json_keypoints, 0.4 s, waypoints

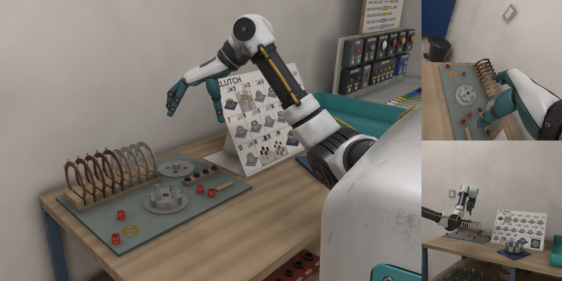R 562 -396 245, 13 3 -99, 84 53 13, 96, tips 15 -12 123, 21 106 124, 4 106 125, -13 107 122, -28 104 102. Base. Camera 31 244 512, 56 -74 -37, -80 -60 -1
{"arm": {"points": [546.5, -399.7, 363.9, 513.2, -426.2, 237.6, 610.7, -365.2, 252.4], "thumb": [15.0, -12.0, 123.1], "index": [21.1, 105.6, 124.2], "middle": [4.0, 106.2, 125.3], "ring": [-12.5, 106.7, 121.6], "little": [-28.1, 104.4, 102.2]}, "base": [0.0, 0.0, 0.000]}

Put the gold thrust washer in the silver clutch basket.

{"arm": {"points": [600.7, -268.8, 275.1, 566.1, -308.7, 152.7, 645.5, -224.3, 157.7]}}
